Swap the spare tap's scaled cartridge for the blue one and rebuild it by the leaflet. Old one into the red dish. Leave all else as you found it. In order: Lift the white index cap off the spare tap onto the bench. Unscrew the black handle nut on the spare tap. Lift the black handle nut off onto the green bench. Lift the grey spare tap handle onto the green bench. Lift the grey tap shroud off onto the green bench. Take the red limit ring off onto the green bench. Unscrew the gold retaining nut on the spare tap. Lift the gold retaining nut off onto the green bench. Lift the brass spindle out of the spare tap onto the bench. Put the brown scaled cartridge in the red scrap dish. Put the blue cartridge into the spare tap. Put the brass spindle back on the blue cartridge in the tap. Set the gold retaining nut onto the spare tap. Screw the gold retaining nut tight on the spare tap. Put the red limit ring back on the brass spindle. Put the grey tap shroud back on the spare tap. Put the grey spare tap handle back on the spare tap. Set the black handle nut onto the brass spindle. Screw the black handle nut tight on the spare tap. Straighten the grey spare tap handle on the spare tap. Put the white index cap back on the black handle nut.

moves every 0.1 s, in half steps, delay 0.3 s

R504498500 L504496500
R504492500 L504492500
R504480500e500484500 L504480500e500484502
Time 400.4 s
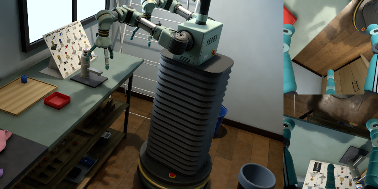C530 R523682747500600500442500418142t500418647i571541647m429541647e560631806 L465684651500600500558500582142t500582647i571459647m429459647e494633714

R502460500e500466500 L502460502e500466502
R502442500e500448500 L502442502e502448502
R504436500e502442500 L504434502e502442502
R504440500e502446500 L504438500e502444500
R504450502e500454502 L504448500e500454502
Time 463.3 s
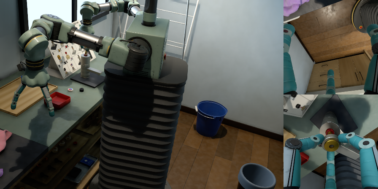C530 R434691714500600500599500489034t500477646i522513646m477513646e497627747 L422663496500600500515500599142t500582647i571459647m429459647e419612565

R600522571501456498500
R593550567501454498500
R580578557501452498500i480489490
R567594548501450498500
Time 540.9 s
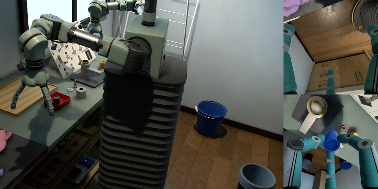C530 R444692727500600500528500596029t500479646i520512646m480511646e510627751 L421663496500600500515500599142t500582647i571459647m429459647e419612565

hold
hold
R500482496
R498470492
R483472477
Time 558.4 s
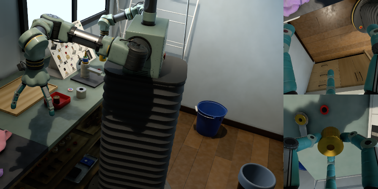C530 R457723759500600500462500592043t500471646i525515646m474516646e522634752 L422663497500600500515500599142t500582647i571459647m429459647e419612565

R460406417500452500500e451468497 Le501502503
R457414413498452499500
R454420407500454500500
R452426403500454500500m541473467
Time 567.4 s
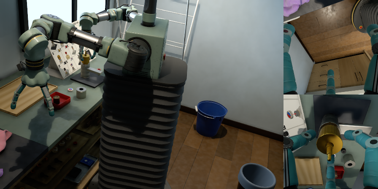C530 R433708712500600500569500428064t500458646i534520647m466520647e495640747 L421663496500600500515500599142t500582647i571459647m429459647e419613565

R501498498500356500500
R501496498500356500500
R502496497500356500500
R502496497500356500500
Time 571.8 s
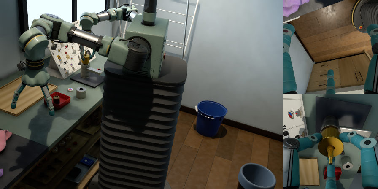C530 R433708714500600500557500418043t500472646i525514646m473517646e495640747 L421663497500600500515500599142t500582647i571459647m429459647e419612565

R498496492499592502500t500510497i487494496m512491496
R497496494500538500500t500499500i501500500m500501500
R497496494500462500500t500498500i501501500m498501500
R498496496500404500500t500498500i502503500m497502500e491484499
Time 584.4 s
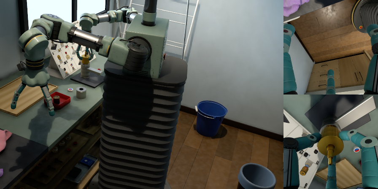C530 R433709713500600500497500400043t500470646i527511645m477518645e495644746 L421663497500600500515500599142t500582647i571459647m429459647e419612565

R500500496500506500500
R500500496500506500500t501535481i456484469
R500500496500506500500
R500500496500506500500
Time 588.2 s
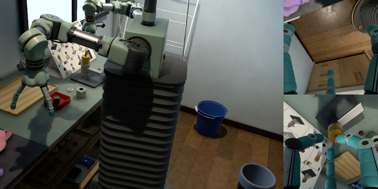C530 R438688722500600501492501400034t500474646i521512645m479512645e503634749 L421663496500600500515500599142t500582647i571459647m429459647e419612565

R539598561500458500500
R529608546502458501500
R521610535502460501500
R513602521502462501500
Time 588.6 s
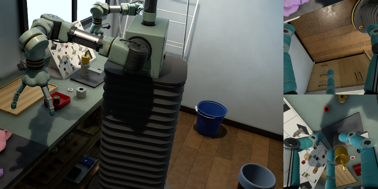C530 R448699738500600500516500401039t500473646i524513646m476514646e517635751 L422662497500600500515500599142t500582647i571459647m429459647e419612565

R507588511500466500500
R504566505500470500500
R502546501502474501500
R501524498
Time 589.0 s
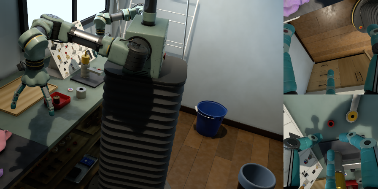C530 R451716745500600500537500407039t500472646i524513646m476514646e519638751 L421663497500600500515500599142t500582647i571459647m429459647e419612565

R501508498502492501500
hold
hold
hold
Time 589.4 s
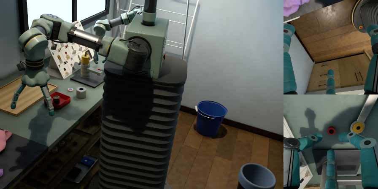C530 R452728746500600500554500416039t500472646i524513646m476514646e517642751 L421663497500600500515500599142t500582647i571459647m429459647e419612565

R504512498499500502500
R505530496
R506554494
R505564496e473524494
R505562496
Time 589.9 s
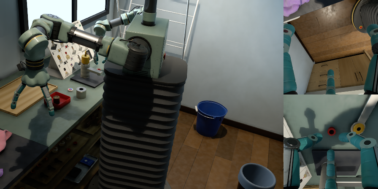C530 R452729746500600500555500417039t500472646i524513646m476514646e516642751 L421663497500600500515500599142t500582647i571459647m429459647e419612565

R504546498t500504500i497499500m503498500
R502526497500502500500i496498500
Rt500505500m504498500
Rt500505500i496498500m504498500
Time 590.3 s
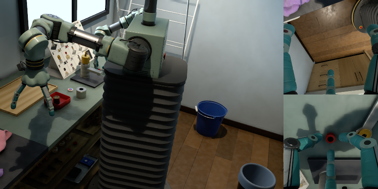C530 R452740746500600500555500417039t500472646i524513646m476514646e514645750 L421663497500600500515500599142t500582647i571459647m429459647e419612565

Rm504498500
R504498498500498500500t500504500i497498500m504498500
Rt500504500i496498500m504498500
Rt500504500m504498500
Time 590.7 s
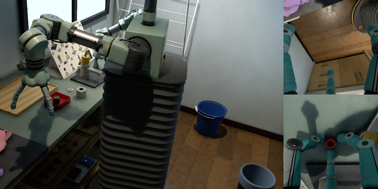C530 R452743746500600500555500416030t500478646i520512646m480512646e512647750 L421663496500600500515500599142t500582647i571459647m429459647e419612565

Rt500504500i496498500m504498500
Rt500502499i497498499m503498499
R501496498t500506497i492495496m508495496
R501484498t500510495i487493493m513492493
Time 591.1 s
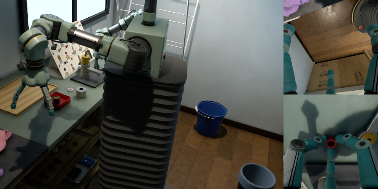C530 R452743746500600500555500417021t500482647i517510646m484510647e513647750 L421663497500600500515500599142t500582647i571459647m429459647e419612565

R501464498t500510495i487493493m513492493
R499438497m512493493
R500416493
R495394485
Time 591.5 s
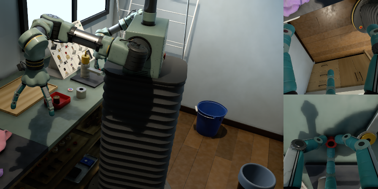C530 R452743746500600500555500417019t500483646i516509646m485509646e513647750 L421663497500600500515500599142t500582647i571459647m429459647e419612565

R491380476
R482374467
R475376458
R470380448
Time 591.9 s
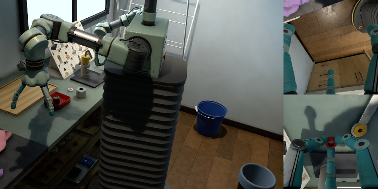C530 R452733746500600500555500417018t500484646i516509646m486509646e516642751 L421663497500600500515500599142t500582647i571459647m429459647e419612565

R466386439
R460394429
R455404421e429482491
R450418414
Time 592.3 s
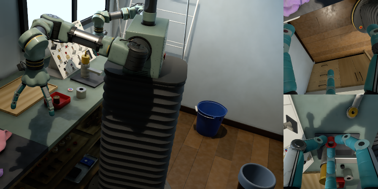C530 R448709739499600500555500417018t500484646i516509646m486509646e517637751 L421663497500600500515500599142t500582647i571459647m429459647e419612565

R450436414
R455466421
R465494436
R478516458
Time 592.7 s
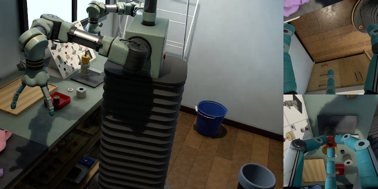C530 R440692726499600500555500417018t500484646i516509646m486509646e507634750 L421663497500600500515500599142t500582647i571459647m429459647e419612565

R490524478
R498518492
hold
hold
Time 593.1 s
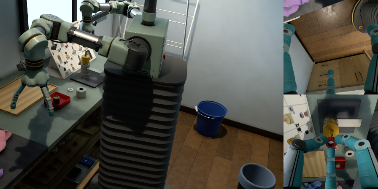C530 R433688715500600500555500417018t500484646i516509646m486509646e495634747 L421663496500600500515500599142t500582647i571459647m429459647e419612565

hold
R504512498
R505526499
R505542499
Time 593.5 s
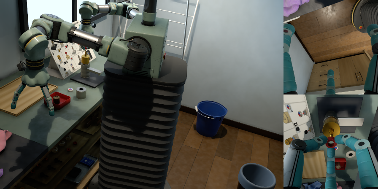C530 R432692713500600500555500417018t500484646i516509646m486509646e495635747 L421663497500600500515500599142t500582647i571459647m429459647e419612565

R504544500
R503538499m511492494
R504526498502500501500
R502512497
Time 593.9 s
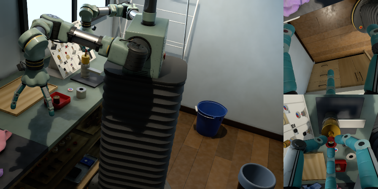C530 R433697713500600500555500417018t500484646i516509646m486509646e495637747 L421663496500600500515500599142t500582647i571459647m429459647e419612565

hold
R501498498
hold
hold
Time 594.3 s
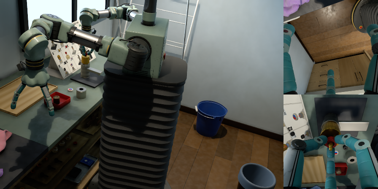C530 R433702713500600500555500417018t500484646i516509646m486508646e495639747 L421663497500600500515500599142t500582647i571459647m429459647e419612565

R503504499
R503510499
R503512499
hold
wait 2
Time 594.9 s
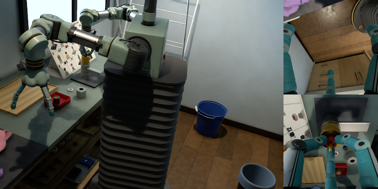C530 R433703713500600500555501417018t500484646i515509646m486508646e495640747 L421663496500600500515500599142t500582647i571459647m429459647e419612565

hold
R503496499
hold
Rt500507497i490496495m508494495
R502496497500502500500t500502499i497498499m503498499
Rt500499500i501500500m499500500
Rt500498500i502501500m499501500
Rt500497500i503502500m498502500
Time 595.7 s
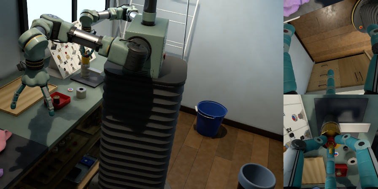C530 R433704714500600500555501417018t500484646i515509646m486508646e495640747 L421663496500600500515500599142t500582647i571459647m429459647e419612565

R503498499500498500500t500496500i504502500m497502500
Rt500492500i506504500m493504500
hold
Rm494503500
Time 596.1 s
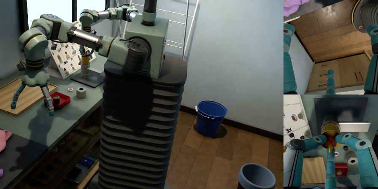C530 R433703713500600500555500416023t500481646i518510646m484510646e495640747 L421663496500600500515500599142t500582647i571459647m429459647e419612565

hold
R502494497
R502480497m498501501
R502462497t500495500i505502500m496503500
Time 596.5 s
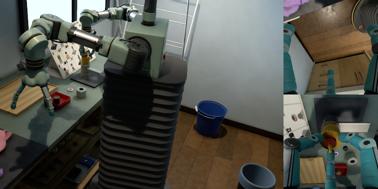C530 R433704714500600500555500417036t500474646i523513646m478513646e495640747 L421663496500600500515500599142t500582647i571459647m429459647e419612565

R501440498t500486500i512507500m489506500
R502424492t500483500i515508500m486508500
R503426471
R504438445
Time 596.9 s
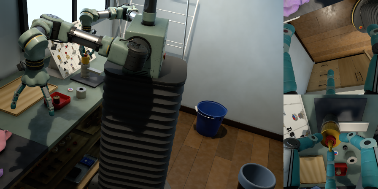C530 R433702713500600500555500417040t500473646i524514646m475514647e495639747 L421663497500600500515500599142t500582647i571459647m429459647e419612565

R506464413m498501500
R506488388
R508512373
R508530369
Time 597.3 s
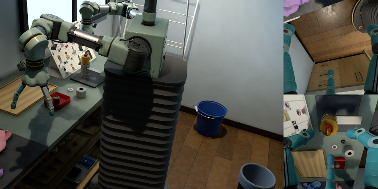C530 R433691711500600500555500417072t500456646i538521646m462522647e494635747 L421663497500600500515500599142t500582647i571459647m429459647e419612565

R509542372
R507552375e412542440
R509564380
R507574387
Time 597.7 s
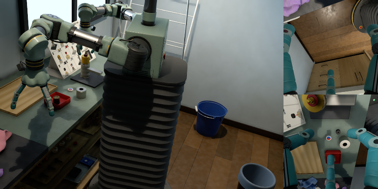C530 R434690689500600501555501417074t500455646i539522646m461522647e481637741 L421663496500600500515500599142t500582647i571459647m429459647e419612565

R507584400
R506592413
R504592437
R504586456
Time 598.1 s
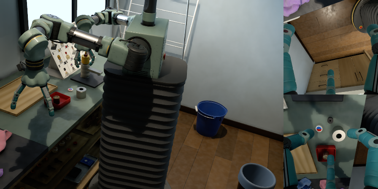C530 R435699671500600501555501417074t500455646i539522646m461522647e467646730 L421663496500600500515500599142t500582647i571459647m429459647e419612565

R501568478
R503550490
R501526498
R503510499
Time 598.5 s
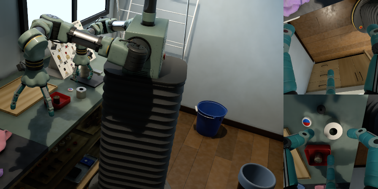C530 R436717655500600501555500417074t500455646i539522646m461522647e460658721 L421663496500600500515500599142t500582647i571459647m429459647e419612565

hold
hold
hold
R502498501
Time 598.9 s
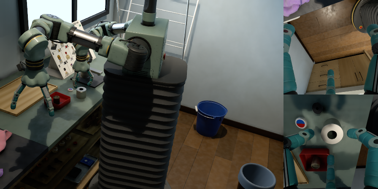C530 R436724654500600500555500417074t500455646i539522646m461522647e461663719 L421663496500600500515500599142t500582647i571459647m429459647e419612565

R501498503
R502500504
hold
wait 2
R504510500
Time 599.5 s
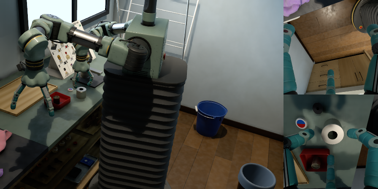C530 R436724654500600500555500417074t500455646i539522646m461522647e461663719 L421663496500600500515500599142t500582647i571459647m429459647e419612565

R507524500
R510544499
R510552499
R508548498
R504536500t500504500i496498500m504498500
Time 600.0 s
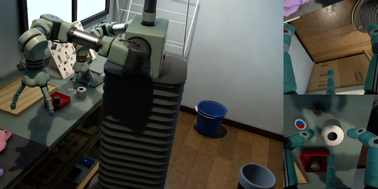C530 R436726654500600500555500417074t500455646i539522646m461522647e462664719 L421663496500600500515500599142t500582647i571459647m429459647e419612565

R503520499499502502500t500505500
Ri496498500m504498500
R502500501t500505500i496498500m504497500
R502496501500500500500t500504500i496498500m504497500
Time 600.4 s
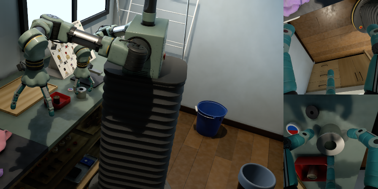C530 R437734654500600500555500417074t500455646i539522646m461522647e464669719 L421663496500600500515500599142t500582647i571459647m429459647e419612565

Rt500504500i496498500m504497500
Rt500504500i496498500m505498500
Rt500504500i496498500m505498500
Rt500499500i496498500m501500500
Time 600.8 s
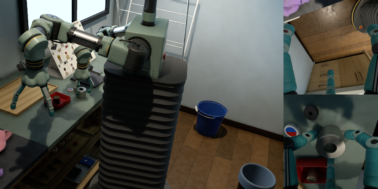C530 R437736654499600500555500416061t500462646i534519646m467519647e465670719 L421663496500600500515500599142t500582647i571459647m429459647e419612565

Rt500506498i493496498m508495497
R502496501t500519494i478487491m523486490
R502482501t500530487i466480480m536479479
R502464501t500532485i463479477m538478476
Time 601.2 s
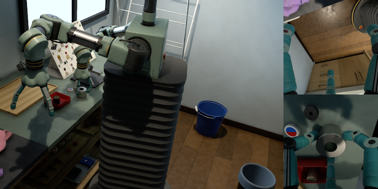C530 R437736654500600500555500416055t500464647i531518647m470518647e465670719 L421663496500600500515500599142t500582647i571459647m429459647e419612565

R502438504t500531486
R503416511i463479478
R500396523
R499384538
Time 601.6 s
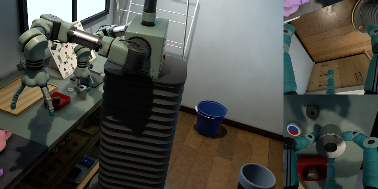C530 R437733654500600500555500416051t500467645i529517646m471517646e464668719 L421663496500600500515500599142t500582647i571459647m429459647e419612565

R498382556
R497386570
R496394583
R496400592
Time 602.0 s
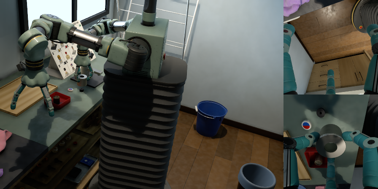C530 R437715659499600500555500416050t500467645i529517646m471517646e463658723 L421663496500600500515500599142t500582647i571459647m429459647e419612565

R496410599
R495416605
R494426612
R493434616
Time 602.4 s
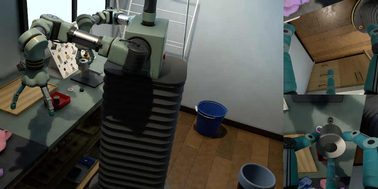C530 R436697674499600500555500416050t500467645i529517646m471517646e470644733 L421663496500600500515500599142t500582647i571459647m429459647e419612565

R494448619i463479478m537476476
R494462614
R495484601
R497502581
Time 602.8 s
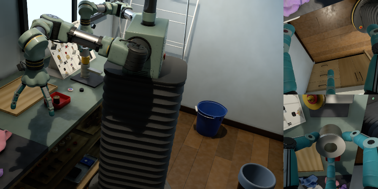C530 R434684694500600499555500416050t500467645i529517646m472518646e483634742 L421663496500600500515500599142t500582647i571459647m429459647e419612565

R500516553
R500522528
R502516508
hold
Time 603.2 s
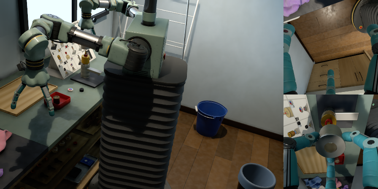C530 R433682711500600499555500416050t500467645i528517646m471517646e493631747 L421663497500600500515500599142t500582647i571459647m429459647e419612565

hold
hold
hold
hold
R501496494
